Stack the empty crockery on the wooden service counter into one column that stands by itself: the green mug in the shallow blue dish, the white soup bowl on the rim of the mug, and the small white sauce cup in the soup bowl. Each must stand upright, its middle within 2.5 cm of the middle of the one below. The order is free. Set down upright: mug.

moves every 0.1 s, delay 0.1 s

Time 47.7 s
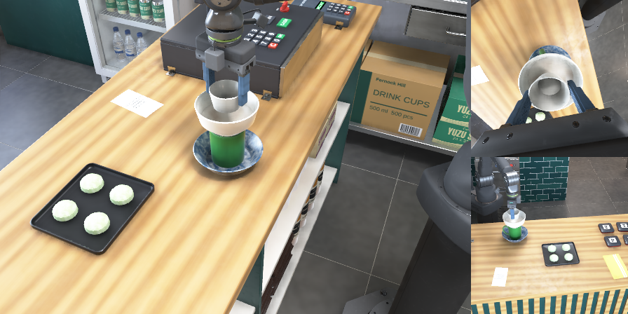C542 R493638449500600500582500443071

R501514499
R500513499
R500513500
R501512500
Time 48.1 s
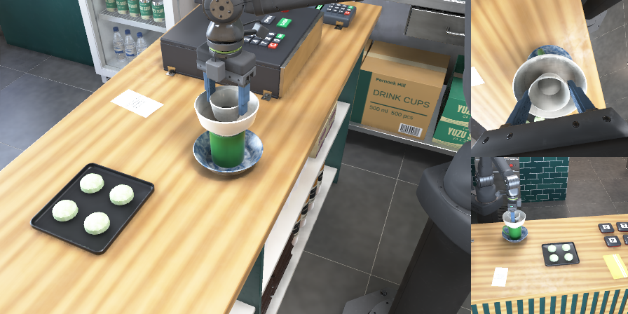C542 R493643448500600500582500443071

R501509500
R501506500
hold
R500501501
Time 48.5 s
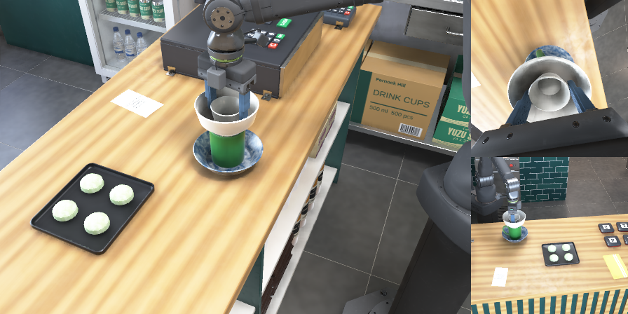C542 R494647448500600500582500443071

hold
R500500500
hold
R499501500
R499502500
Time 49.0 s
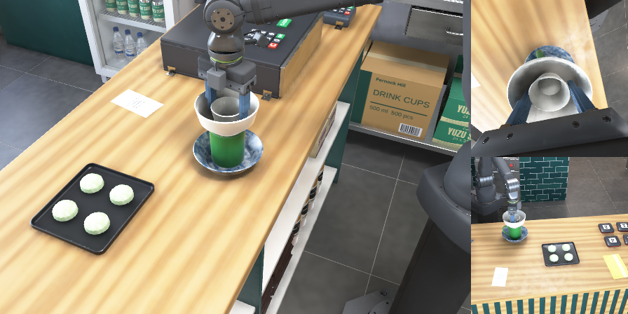C542 R494648449500600500582500443071

R499503500
R500503500
hold
hold
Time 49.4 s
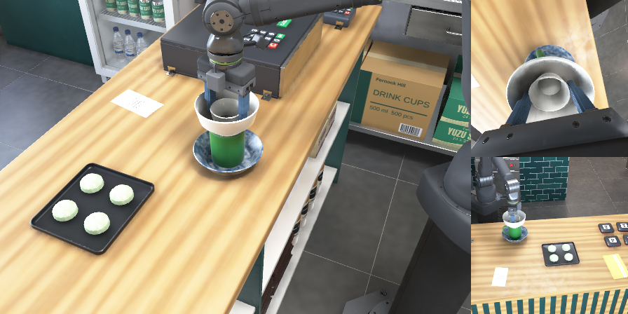C542 R493649449500600500582500443071

hold
R500501500
hold
R500501500
hold
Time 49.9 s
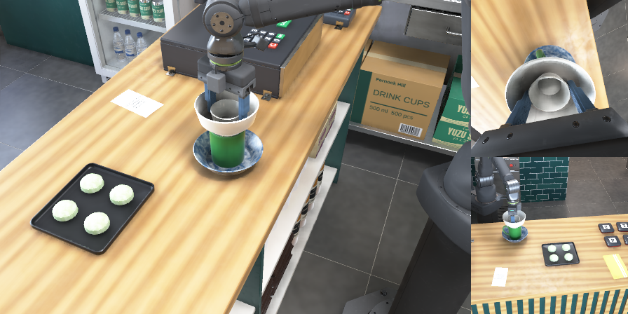C542 R493649449500600500582500443071

hold
R500501500500500500508
hold
hold
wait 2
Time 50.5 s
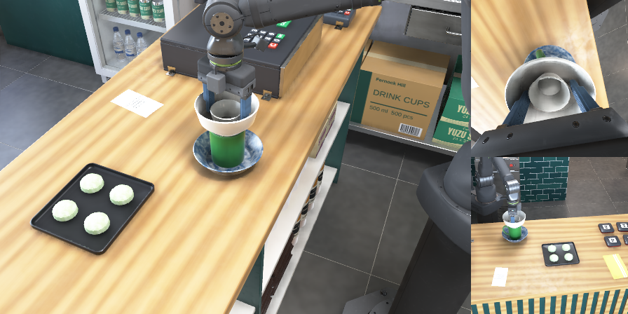C542 R493650449500600500582500443079

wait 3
R500498501
R500496501
R500492501
R500489500
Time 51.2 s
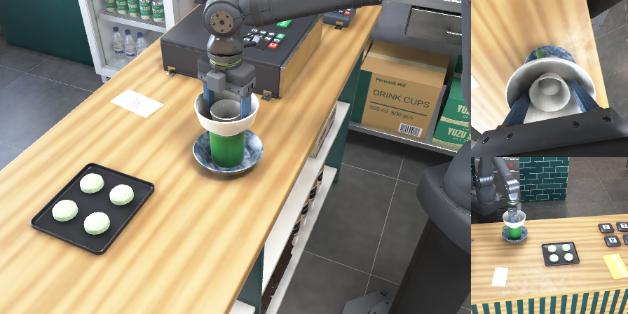C542 R493649449500600500582500443079

R501484500
R501481500
R501478501
R501475501500500500503
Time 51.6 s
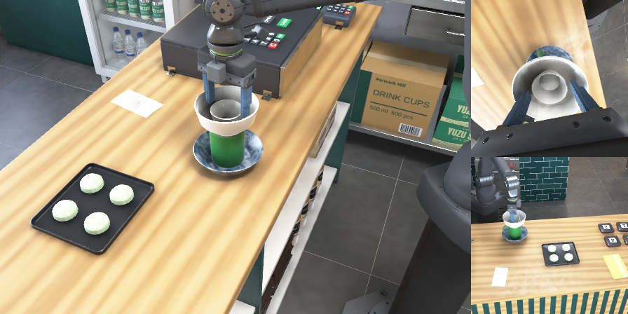C542 R494643449500600500582500443079

R501474500
R500474500500500500508
R500477500
R502475500500500500507
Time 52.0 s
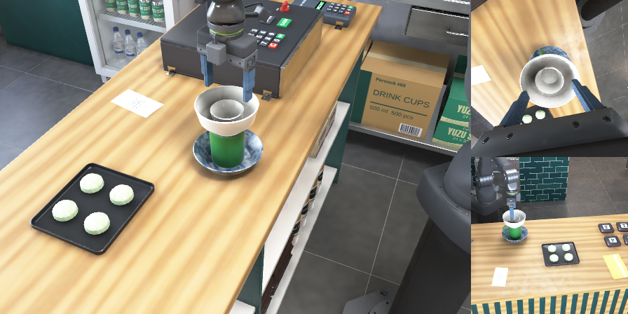C542 R494633449500600500582500443087

R504476500
R507476501500500500506
R509477503
R512478503500500500506
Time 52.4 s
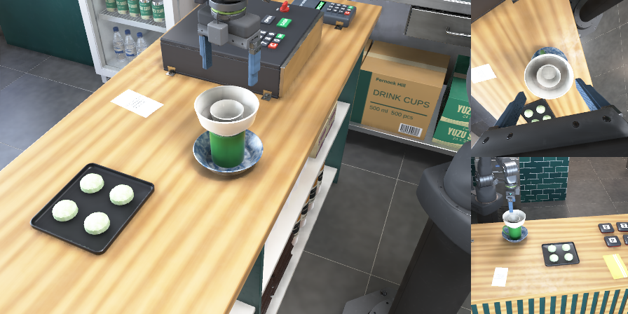C542 R495623449499600500582500443100

R514480503
R516482502500500500504
R515484503
R514484502
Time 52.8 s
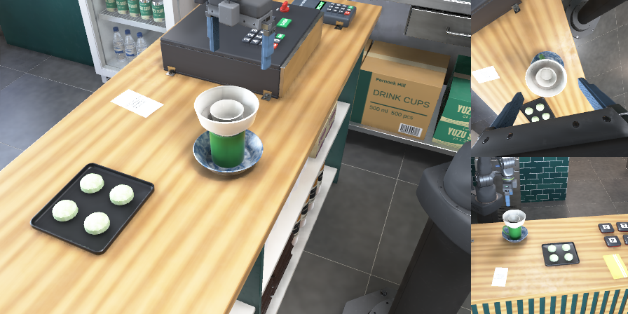C542 R501614450499600500582501443110

R511487503
R510489502
R506494502
R504495501
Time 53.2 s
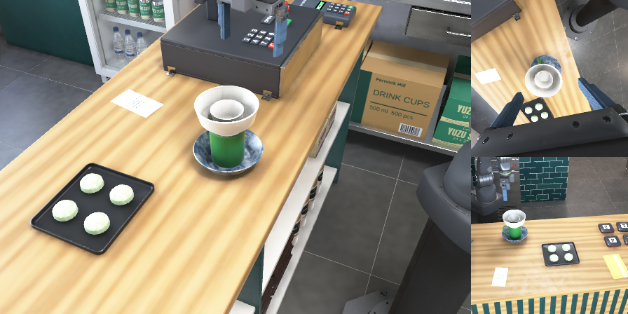C542 R506609451499600500582501443110

R502498501
hold
hold
hold
